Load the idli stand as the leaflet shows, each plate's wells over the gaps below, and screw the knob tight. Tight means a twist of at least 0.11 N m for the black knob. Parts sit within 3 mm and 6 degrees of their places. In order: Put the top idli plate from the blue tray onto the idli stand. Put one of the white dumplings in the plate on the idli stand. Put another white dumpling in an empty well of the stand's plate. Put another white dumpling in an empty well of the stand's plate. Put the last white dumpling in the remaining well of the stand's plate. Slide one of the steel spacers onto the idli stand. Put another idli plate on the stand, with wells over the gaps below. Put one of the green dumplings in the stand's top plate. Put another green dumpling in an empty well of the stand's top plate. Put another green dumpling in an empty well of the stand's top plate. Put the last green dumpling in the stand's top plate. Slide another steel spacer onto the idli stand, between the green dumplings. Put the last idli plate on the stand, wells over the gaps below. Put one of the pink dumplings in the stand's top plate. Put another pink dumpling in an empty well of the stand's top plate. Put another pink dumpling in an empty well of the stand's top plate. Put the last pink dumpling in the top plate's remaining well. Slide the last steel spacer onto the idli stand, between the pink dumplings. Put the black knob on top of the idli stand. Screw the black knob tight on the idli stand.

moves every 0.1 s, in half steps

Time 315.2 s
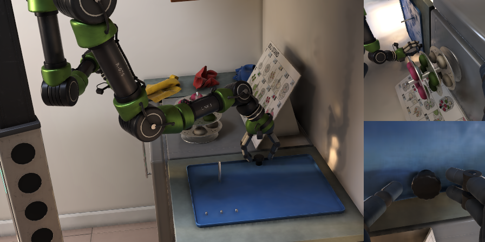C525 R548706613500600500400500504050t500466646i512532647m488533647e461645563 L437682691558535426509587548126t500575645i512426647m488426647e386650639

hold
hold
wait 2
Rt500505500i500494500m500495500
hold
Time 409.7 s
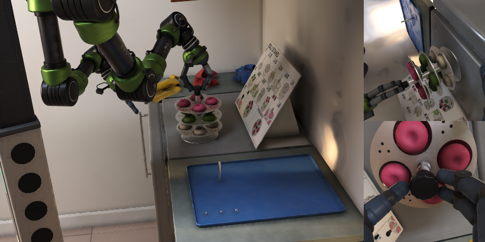C525 R500665674499600500401499516032t500473645i512523646m488522647e455632597 L437682691558535426509587548126t500575645i512426647m488426647e386650639

Rt500500501i500503500m500504500
Rt500501500m500503500
Rt500501500i500502500
hold
hold
Rt500499500
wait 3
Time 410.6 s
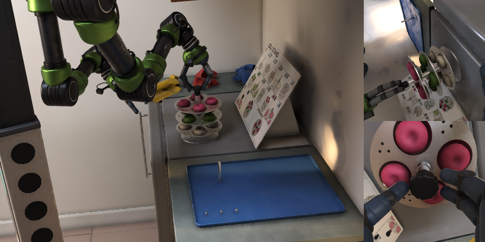C525 R500665674499600500401499516036t500473645i512525646m488526647e455632597 L437682691558535426509587548126t500575645i512426647m488426647e386650639

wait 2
R499498497500486500500
R499498497500462500500
R499498497500438500500
R500498496500436500500
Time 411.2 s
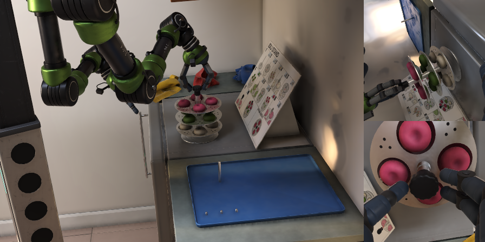C525 R500665674499600500400499501036t500473645i512525646m488526647e455633595 L437682691558535426509587548126t500575645i512426647m488426647e386650639

hold
R499498497503476499500
hold
hold
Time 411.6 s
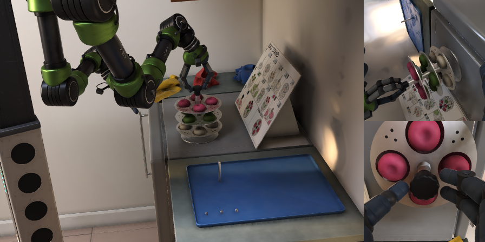C525 R500665674499600500402499481036t500473645i512525646m488526647e454635593 L437682691558535426509587548126t500575645i512426647m488426647e386650639

R499498497500500500500
hold
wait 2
Rt500504500i500496500m500495500
hold
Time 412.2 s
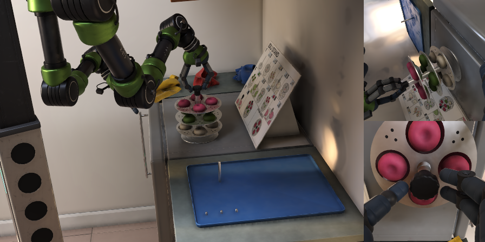C525 R500665674499600500402499481035t500473645i512525646m488525647e454635593 L437682691558535426509587548126t500575645i512426647m488426647e386650639

Rt500504500i500496500
Rt500504500i500496500m500495500
Rt500499500i500496500m500495500
Ri500496500m500499500
Rt500502500i500499500m500499500
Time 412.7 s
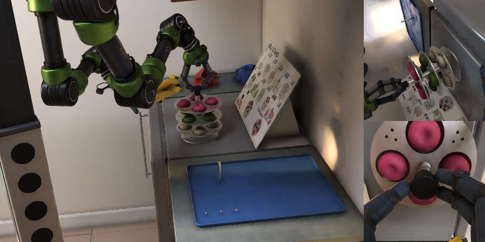C525 R500665674499600500402499481028t500475645i512520647m488520647e454635593 L437682691558535426509587548126t500575645i512426647m488426647e386650639

R499500497t500506499i500497499m500496499
Rt500510498i500495498m500494498
hold
Rm500494498
hold
hold
Rm500493498
hold
hold
Rt500509497i500494498
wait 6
R498498496500514500500
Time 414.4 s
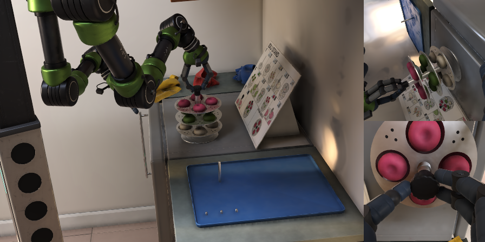C525 R500665674499600500402499482025t500478645i512520646m488520647e454635593 L437682691558535426509587548126t500575645i512426647m488426647e386650639

R498498496500538500500
R499498497500562500500
R499498497500564500500
hold
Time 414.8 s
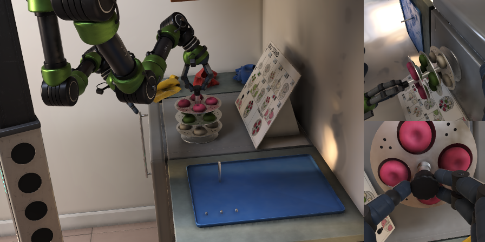C525 R500665673498600500400498510025t500478645i512519646m488520647e455633596 L437682691558535426509587548126t500575645i512426647m488426647e386650639

R499498497501524498500
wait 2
R499498497500500500500
hold
R499498497500500500500t500504499i500497499m500496499
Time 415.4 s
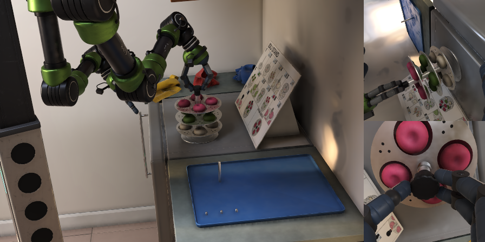C525 R500665673499600500401499516027t500476645i512520646m488520647e455632597 L437682691558535426509587548126t500575645i512426647m488426647e386650639

Rt500499500i500499500m500499500
Rt500498500i500501500m500502500
Rt500497500i500503500m500503500
Rt500497500i500504500m500504500
hold
Rt500499500i500503500m500504500
Rm500502500
Ri500502500
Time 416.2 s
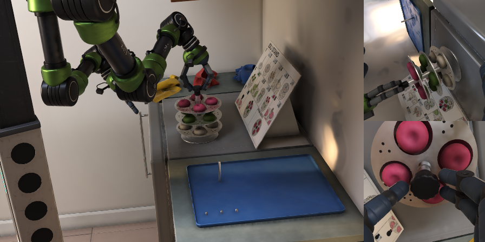C525 R500665674499600500401499516035t500473645i512525646m488525647e455632597 L437682691558535426509587548126t500575645i512426647m488426647e386650639

hold
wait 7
R499498497500486500500
R499500497500462500500
R499500497500438500500
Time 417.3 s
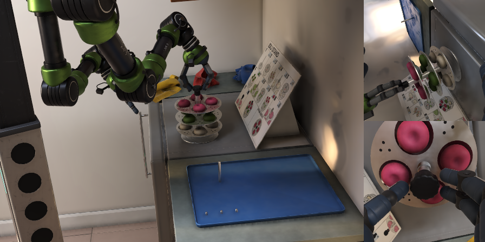C525 R500665674499600500401499510035t500473645i512526646m488525647e455633596 L437682691558535426509587548126t500575645i512426647m488426647e386650639

R498500496502422501500
R498498496502416501500
R498496496503414499500
R499498497503428499500
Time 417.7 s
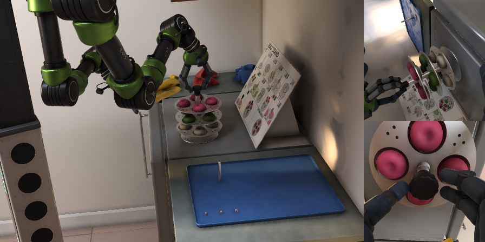C525 R500665673498600500405498468035t500473645i512526646m488525647e454636591 L437682691558535426509587548126t500575645i512426647m488426647e386650639

R501498498503454499500
hold
hold
hold
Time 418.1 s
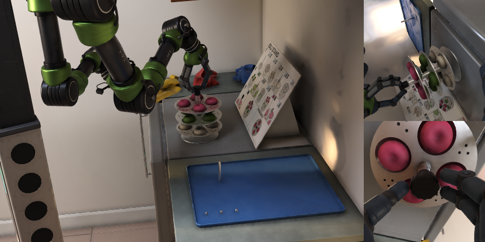C525 R500665674498600500414499449035t500473645i512526646m488525647e454637589 L437682691558535426509587548126t500575645i512426647m488426647e386650639

hold
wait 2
Rt500505500i500495500m500494499
hold
Rm500494500
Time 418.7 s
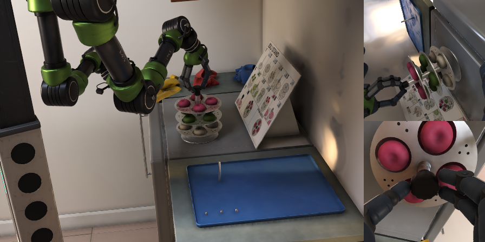C525 R500665674498600500414499449029t500476645i512523646m488522646e454637589 L437682691558535426509587548126t500575645i512426647m488426647e386650639

Rt500499500i500495500m500495500
Rt500499500i500495500m500501500
Rt500502500i500499500m500499500
Rt500507499i500498499m500497499
Rt500508498i500497499m500495499
Rt500506498m500496499
